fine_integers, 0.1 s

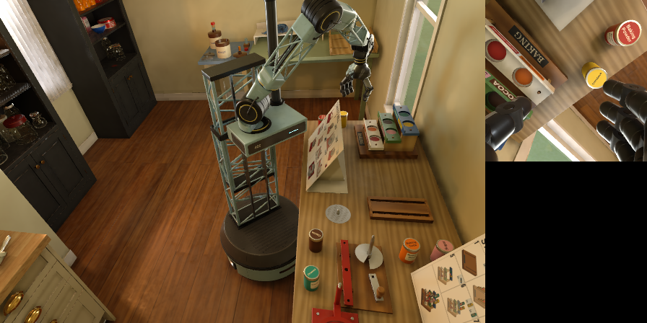R 132 590 241, 0 1 -100, -99 -14 0, 88, tips 0 -57 175, 30 54 178, 0 55 178, -30 55 178. Base. Camera 1201 -566 1084, -71 29 -64, 47 87 -12
13203,59010,24061,-23637,20561,59,8822,0,-5692,17545,3034,5438,17783,0,5460,17799,-3034,5456,17819,0,0,0

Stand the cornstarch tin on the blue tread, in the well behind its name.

7536,56467,23578,-22119,22377,23,8931,0,-5770,17536,3034,5447,17778,0,5445,17794,-3034,5442,17814,16,1,1
